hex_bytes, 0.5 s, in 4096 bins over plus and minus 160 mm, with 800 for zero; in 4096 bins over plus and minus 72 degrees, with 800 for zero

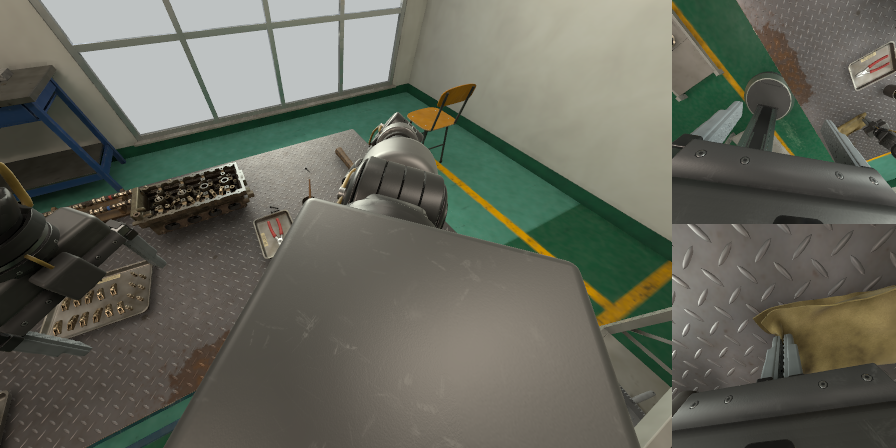R 69 817 608, 0 100 1, 58 1 -82, 3. L -288 298 103, 0 100 0, 32 0 95, 110. Camera 831, 0 79 61, 100 0 0

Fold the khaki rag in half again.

7F685370081E8077FEF64800800800800800800000
